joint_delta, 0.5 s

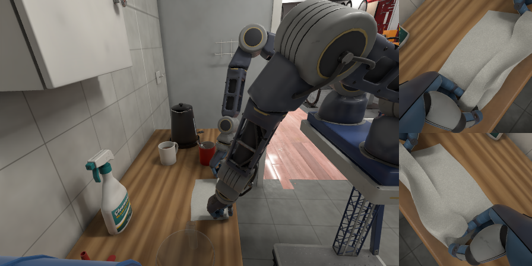R joints 15 63 20 111 19 -6 -33, 641 -55 25, -38 15 -91, 91 21 -35, 8, tips 13 25 104, 13 54 106, 5 37 62, -8 33 55. L joints 26 64 22 110 39 -2 -63, 641 134 24, -38 -15 -91, -91 21 35, 8, tips 13 -25 104, 13 -54 105, 5 -36 62, -8 -34 55. Torso joints 737. Camera 662 604 531, 9 -90 -42, -100 -8 -5

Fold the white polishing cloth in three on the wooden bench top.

R477487496503513503512501t500500500i500500500m500500500r500500500 L500486497508501507503501t500500500i500500500m500500500r500500500
